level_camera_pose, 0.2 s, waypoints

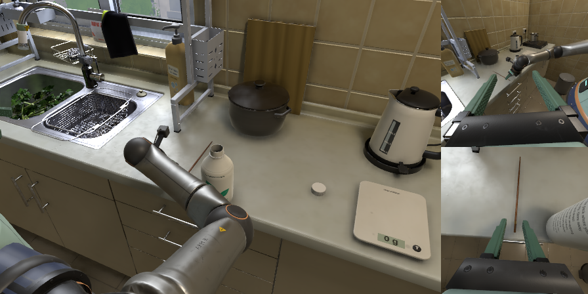R -131 629 680, 24 81 54, 91 0 -40, 35. L -442 346 532, 93 24 26, 28 -5 -96, 80. Camera 666, -1 61 79, 100 1 0
R467657420524581554591500460035 L389586383593524526528495404080

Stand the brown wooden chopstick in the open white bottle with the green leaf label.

R468658420524581554591500460020 L390586383
